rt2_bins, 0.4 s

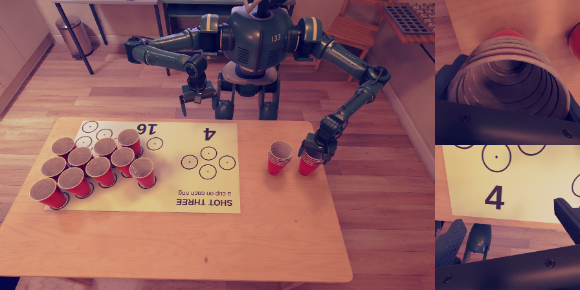R 378 -237 252, 0 0 -100, 34 -94 0, 110. L 490 241 107, 0 0 -100, -31 -95 0, 93. Base. Camera 1070 -138 975, -58 -2 -81, -4 100 1

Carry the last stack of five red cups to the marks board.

0 128 128 128 128 128 128 0 128 127 137 128 128 128 43 128 128 128
